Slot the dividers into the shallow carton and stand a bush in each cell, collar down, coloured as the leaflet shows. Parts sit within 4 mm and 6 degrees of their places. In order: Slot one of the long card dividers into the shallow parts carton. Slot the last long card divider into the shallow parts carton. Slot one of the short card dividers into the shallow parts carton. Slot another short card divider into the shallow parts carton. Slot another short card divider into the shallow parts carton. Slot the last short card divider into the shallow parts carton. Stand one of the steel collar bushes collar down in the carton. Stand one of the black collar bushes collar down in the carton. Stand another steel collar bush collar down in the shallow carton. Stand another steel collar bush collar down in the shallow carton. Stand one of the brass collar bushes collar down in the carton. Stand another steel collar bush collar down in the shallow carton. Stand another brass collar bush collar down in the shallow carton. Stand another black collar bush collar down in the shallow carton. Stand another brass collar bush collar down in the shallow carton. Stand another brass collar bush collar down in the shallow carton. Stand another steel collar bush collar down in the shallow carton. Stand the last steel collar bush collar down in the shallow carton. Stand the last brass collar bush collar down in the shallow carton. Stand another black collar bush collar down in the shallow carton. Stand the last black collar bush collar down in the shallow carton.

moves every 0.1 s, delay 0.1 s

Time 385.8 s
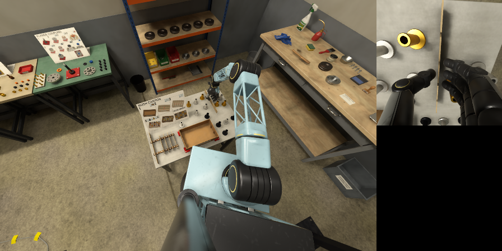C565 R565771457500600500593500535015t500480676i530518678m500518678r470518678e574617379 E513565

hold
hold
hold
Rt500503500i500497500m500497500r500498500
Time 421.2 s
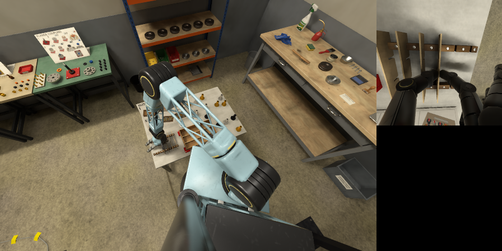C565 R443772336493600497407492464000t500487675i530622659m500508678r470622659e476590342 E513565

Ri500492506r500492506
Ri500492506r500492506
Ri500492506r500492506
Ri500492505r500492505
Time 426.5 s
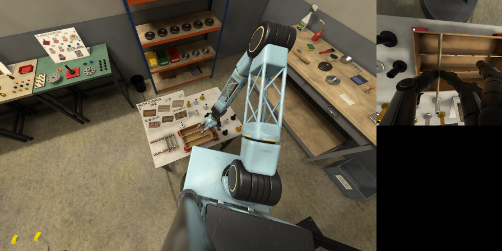C565 R549753366489599497407489464000t500488675i530594676m500508677r470594676e577571367 E513565

R502501499
R501503499
R501506500
R501507499
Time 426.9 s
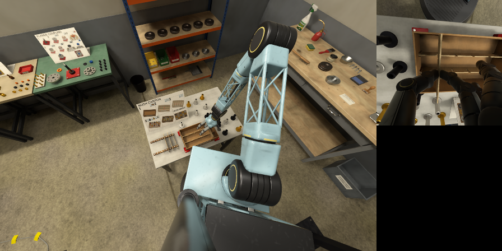C565 R549754366489599497407489464000t500488675i530594676m500508677r470594676e579572368 E513565

R500505499
hold
R500500499
hold
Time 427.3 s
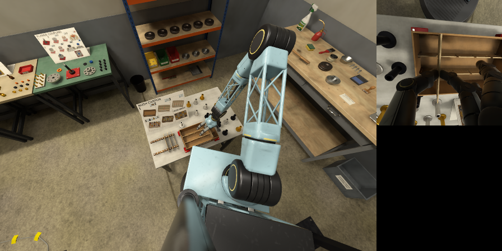C565 R549756366489599497407489464000t500488675i530594676m500508677r470594676e580574368 E513565

hold
hold
R500502500
R499504500
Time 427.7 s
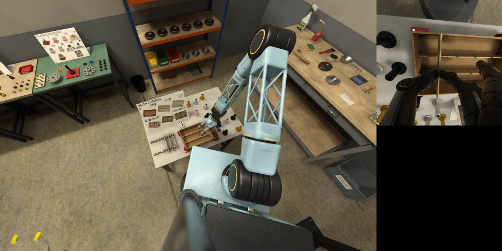C565 R549756366489599497407489464000t500488675i530594676m500508677r470594676e580574368 E513565

R499506499
R500507500m500460473
R501508500
R501509500e497509504
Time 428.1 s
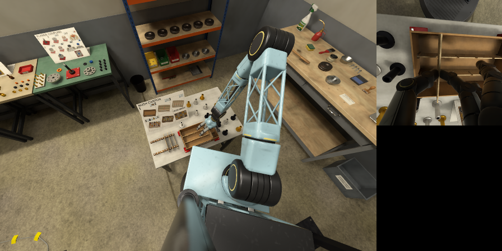C565 R549759366489599497407489464000t500488675i530594676m500508677r470594676e581577369 E513565

R500509501e496509504
R500509501e501509503
R501509500e504510502
R501509499e504510502
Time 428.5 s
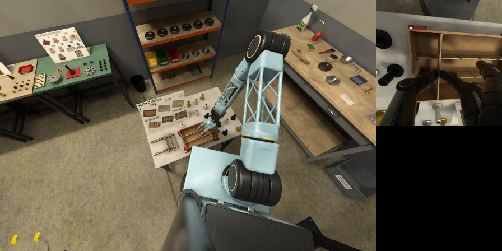C565 R549763366489599497407489464000t500488675i530594676m500508677r470594676e581581371 E513565

R499508500e504510503
R499508500e504509503
R500507500e504508502
R500506499e503507501
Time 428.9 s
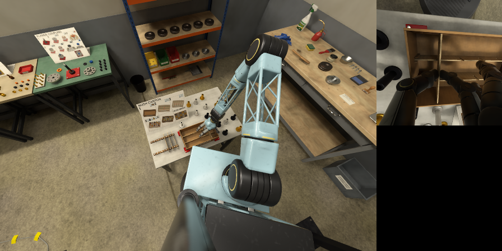C565 R549767366489599497407489464000t500488675i530594676m500508677r470594676e582585372 E513565

R499502500e502503500
Re501501500
hold
hold
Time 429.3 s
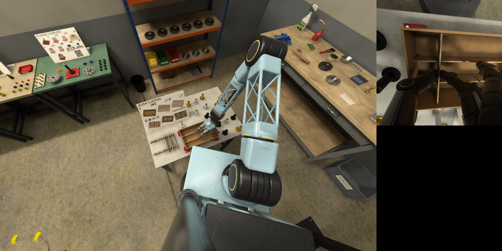C565 R549767366489599497407489464000t500488675i530594676m500508677r470594676e582586372 E513565

Ri500507497r500507497
Ri500516491r500516492
Ri500516491r500516491
Ri500516490r500516490
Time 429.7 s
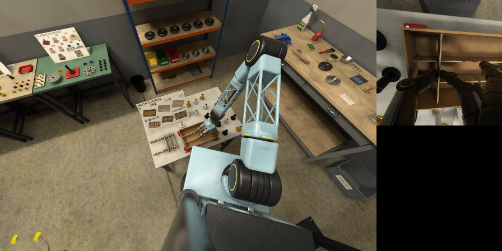C565 R549767366489599497407489464000t500488675i530606670m500508677r470606670e582586372 E513565

Ri500513491r500515489
Ri500510493
Ri500508494r500508494
Rr500505496
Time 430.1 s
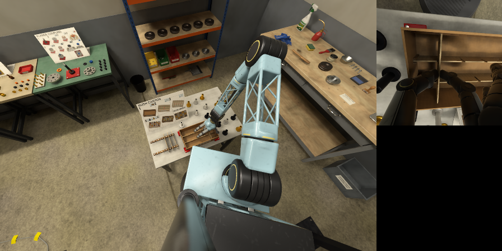C565 R549767366489599497407489464000t500488675i530620661m500508677r470621660e582586372 E513565

hold
hold
R500501500
R500503500500500499500
R501504500
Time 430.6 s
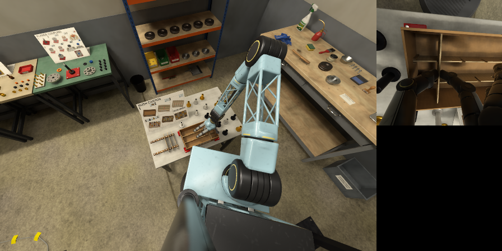C565 R549768366490599497407489464000t500488675i530622659m500508677r470624657e581586372 E513565

R500505500500500499500
R500505500500500498500
R500505500501500498500
R500505500
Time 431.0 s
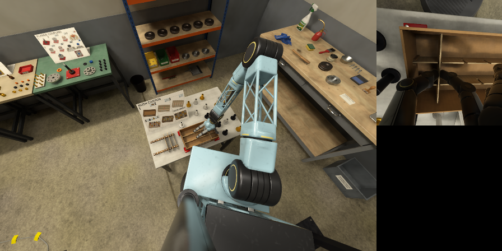C565 R549770366492600497407491464000t500488675i530622659m500508677r470624657e580588373 E513565

hold
R501501500
hold
hold
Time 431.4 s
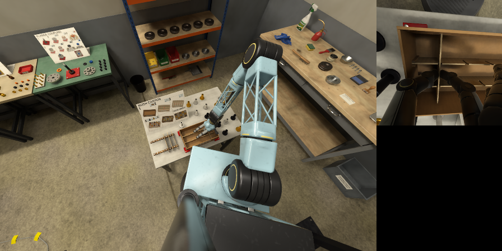C565 R549771366492600498407492464000t500488675i530622659m500508677r470624657e581589373 E513565

hold
R500500500t500505497i500503498m500484492r500503498
Rt500487499m500510502
Rt500490497i500503497m500510501
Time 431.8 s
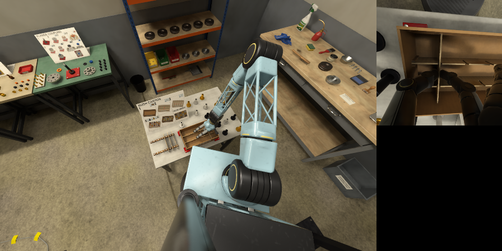C565 R549771366492600498407492464000t500486675i530625657m500508678r470627655e581589373 E513565

Rt500491496
Rt500488498m500508501
Rt500490501m500501501
Rt500492504i500498503
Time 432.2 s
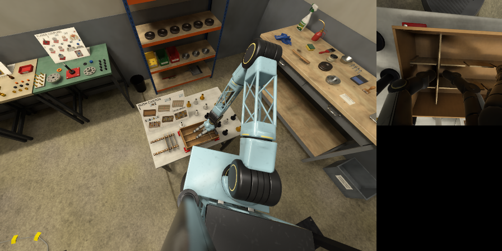C565 R549771366492600498407492464018t500477671i530626655m500518679r470627655e580589374 E513565

Rt500497506i500495505m500497500
hold
Ri500496504
Ri500499501
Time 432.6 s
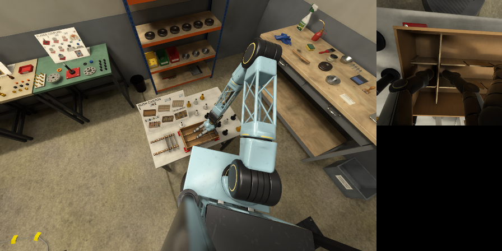C565 R549771366493600498407493464018t500475676i530622659m500516679r470627655e580589373 E513565

Rt500499502i500503497
Rt500498502i500503497
Rt500498503i500506495
Rt500498502
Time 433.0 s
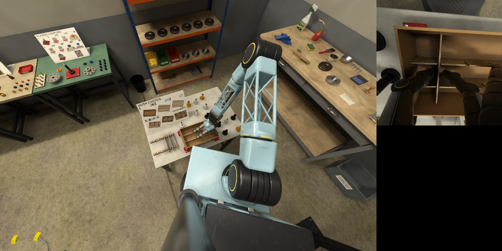C565 R549771366493600498407493464018t500475678i530622659m500516679r470627655e580589373 E513565

R501501500t500498502i500505495
R500500500t500498502i500501499
R499500499
R499499499
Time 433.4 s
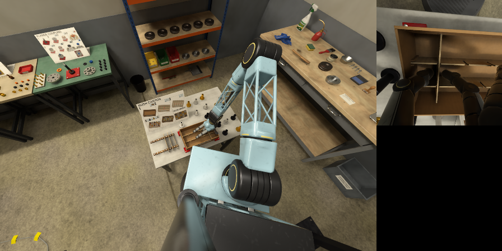C565 R549771366493600498407492464019t500474680i530627655m500516679r470627655e580589373 E513565

R499498499
R498498498
R497497498
R498497498m500500499
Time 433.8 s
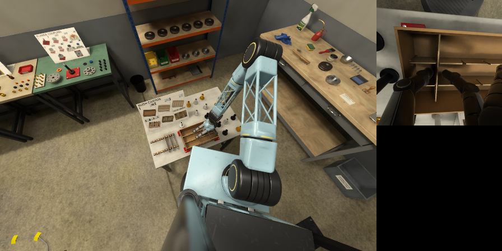C565 R548770365492600498407492464020t500473681i530626656m500516679r470627655e580588373 E513565

R499495499
R500492500m500501499
R500485500
R500480500
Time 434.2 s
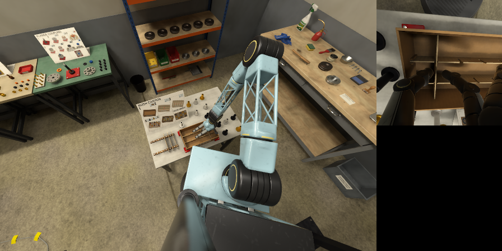C565 R547766365492600498407492464020t500473681i530626656m500516678r470627655e579584372 E513565

R500477500
R500477500
R500485501
hold
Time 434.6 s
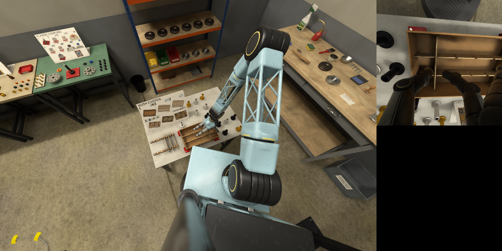C565 R547757365492600498407492464021t500473681i530626656m500517678r470627655e576575369 E513565

R500500500
hold
R500499499t500510495i500499501m500498500r500498502
R495494498t500507495m500501500
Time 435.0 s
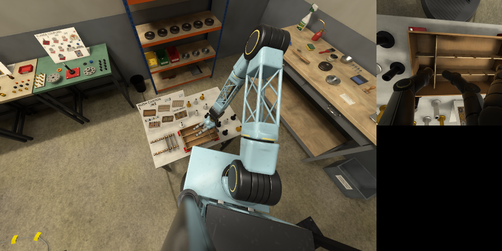C565 R547757365492600498407492464019t500474680i530626656m500516678r470626655e576574369 E513565

R487487496
R475485492
R465487489
R458490488
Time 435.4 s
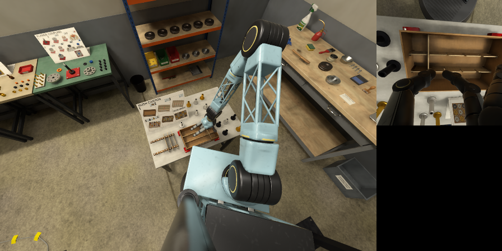C565 R538751362492600498407492464014t500480676i530625656m500517678r470625657e568569368 E513565

R456493489
R456496489
R457498489e459499498
R458499488e460500498
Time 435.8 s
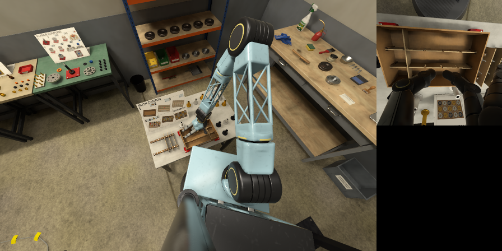C565 R519749358492600498407492464014t500480676i530625656m500517678r470625657e553568367 E513565

R458500488e465502498
R458502488e466505498
R457503489e463506496
R454502488e462505494
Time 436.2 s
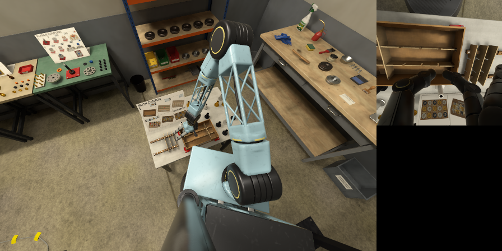C565 R500750353492600498407492464014t500480676i530625657m500517678r470625657e536570366 E513565

R455502487e461503491
R457502488e461503490
R459502490e461503488
R458503490499500500500e460504487
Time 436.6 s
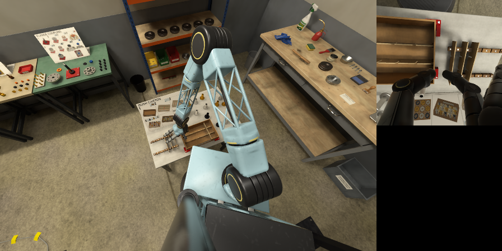C565 R482751348492600498407492464014t500480676i530625657m500517678r470625657e519571362 E513565

R456505489e460506485
R455508487e461509485
R455511486e464514487
R459516488e470519492
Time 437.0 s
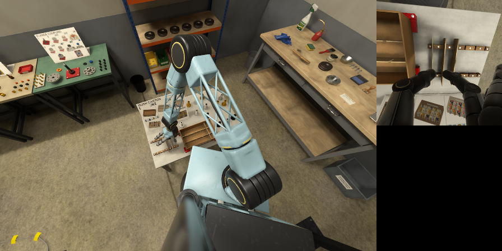C565 R462754343493600497407492464014t500480676i530625657m500517678r470625657e502575356 E513565

R466521490
R480521493500500501500
R491517497
R498510500
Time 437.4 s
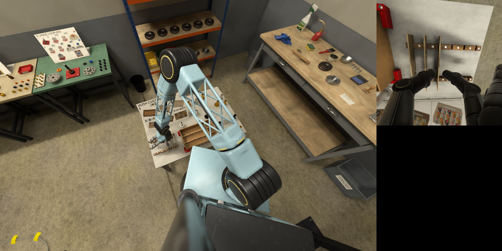C565 R453763339492600496407492464014t500480676i530625657m500517678r470625657e494585355 E513565

hold
hold
hold
hold
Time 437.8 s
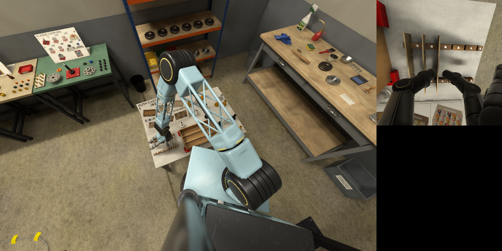C565 R452764340492600497407491464014t500480676i530625657m500517678r470625657e493586355 E513565

hold
R500507501
R500515501
R500518500
R500516499
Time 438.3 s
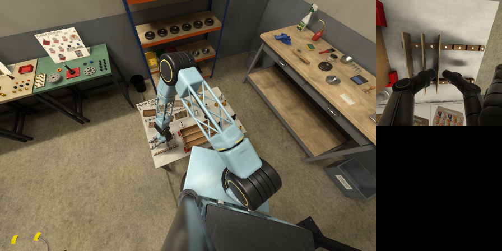C565 R452768340492600496407491464014t500480676i530625657m500517678r470625657e492590356 E513565

R500509499
hold
hold
hold
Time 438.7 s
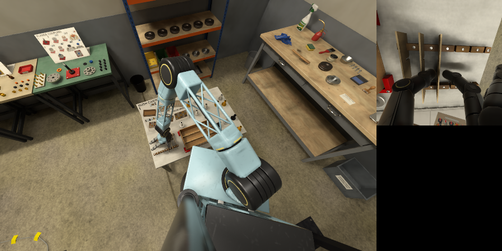C565 R452772339492600497407491464014t500480676i530625657m500517678r470625657e492593356 E513565

Rt500504500m500497500
Rt500506500m500495500
hold
Rt500506500m500495500
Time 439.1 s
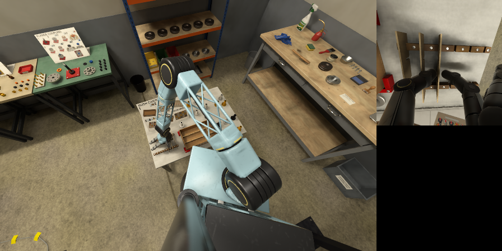C565 R452772340492600497407491464006t500484676i530625657m500514678r470625657e492593356 E513565

Rt500506500m500495500
Rt500505500m500495500
Rt500501499m500499499
Rt500510495i500497503m500484492r500498502
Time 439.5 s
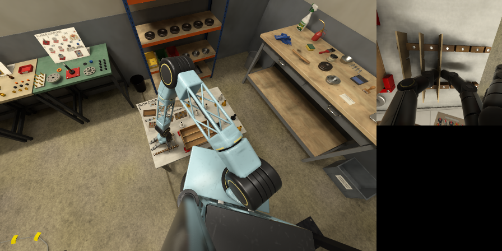C565 R452772340492600497407491464000t500488677i530625657m500511679r470625657e492593356 E513565

Rt500520489i500494506m500469482r500494505
Rt500527485i500493506m500461475r500491508
Ri500492506r500491507
Rt500525486i500506494r500507494
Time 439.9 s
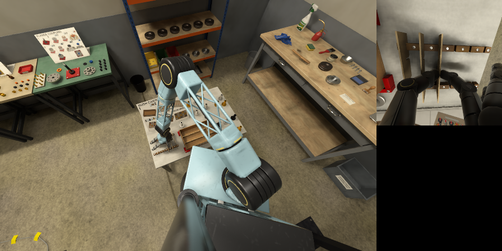C565 R452772340492600497407491464000t500490675i530618663m500509677r470617664e492593356 E513565

Rr500509492
hold
hold
hold
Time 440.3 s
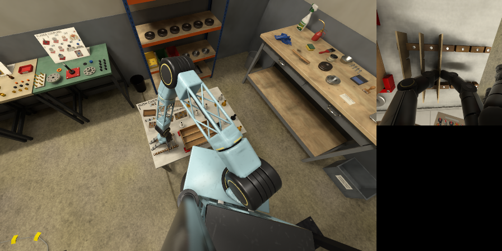C565 R452772340492600497407491464000t500490675i530626655m500509677r470626656e492593356 E513565

hold
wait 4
R500490500
R500479500
R500468500
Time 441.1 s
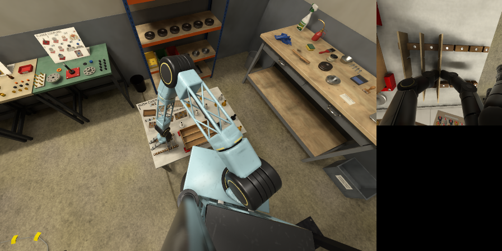C565 R452767340492600497407491464000t500490675i530626655m500509677r470626656e493589355 E513565

R501463500
R509464502500500500500
R519470504
R530480506
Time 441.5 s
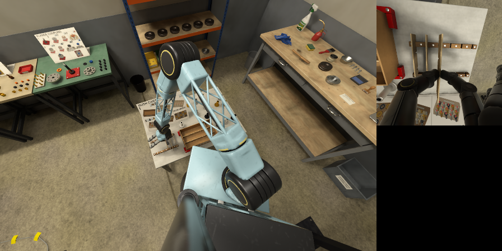C565 R456752341491600497407491464000t500490675i530626655m500509677r470626656e498574353 E513565

R538488508
R541493509
R542494511
R541495511
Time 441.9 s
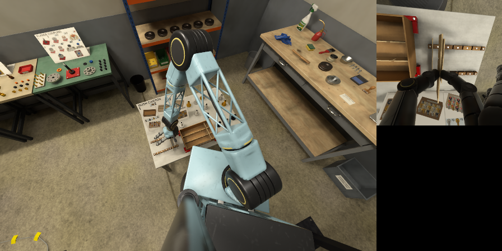C565 R472748345491600497407491464000t500490675i530626655m500509677r470626656e510568356 E513565

R538495510
R537495509500500501500
R539496509
R542498510
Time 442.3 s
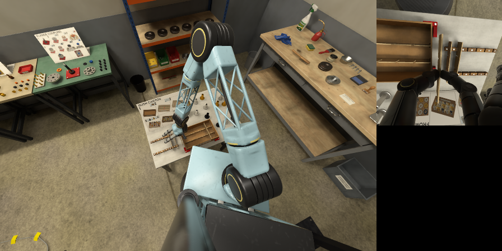C565 R489746349490599497407490464000t500490675i530626655m500509677r470626656e528567363 E513565

R541500510
R539501510
R539502510
R538502510e526498503
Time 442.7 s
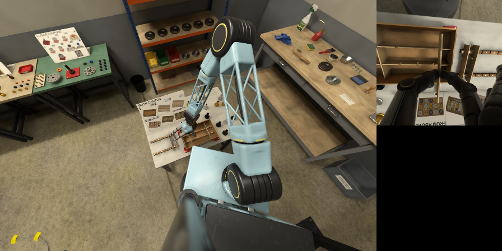C565 R506746353490599497407490464000t500490675i530626655m500509677r470626656e545567366 E513565

R537502510e524498502
R536503510e528500502
R537504510e530502502
R539506510
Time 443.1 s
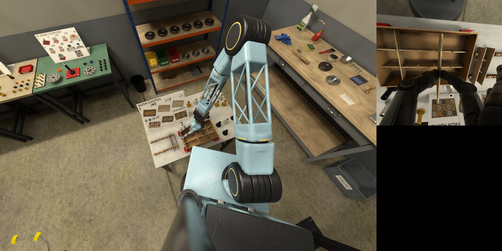C565 R522748357490599497407490464000t500490675i530626655m500509677r470626656e557567367 E513565

R536507510
R528508508
R518507506
R508505502499501500500
